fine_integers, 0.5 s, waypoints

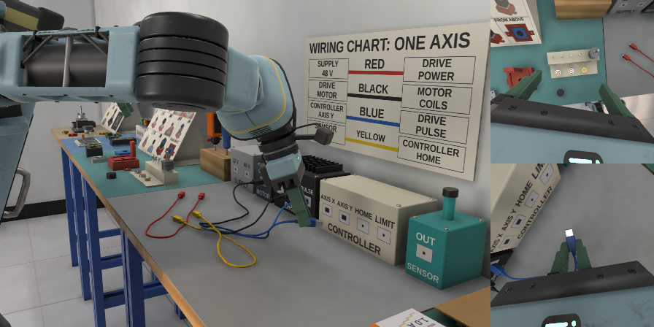R 531 -362 81, 26 -22 -94, -64 -77 0, 15. L 403 384 213, 40 -13 -91, -31 -95 0, 110. Base. Camera 78 -989 350, 46 86 -22, 88 -47 0
53128,-36169,8087,28055,-10122,4965,1495,40298,38429,21286,29706,-4681,6572,11000,0,0,0

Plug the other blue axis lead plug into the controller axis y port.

57416,-32936,7332,30710,-1809,5424,0,40293,38428,21293,29705,-4681,6576,11000,1,1,0
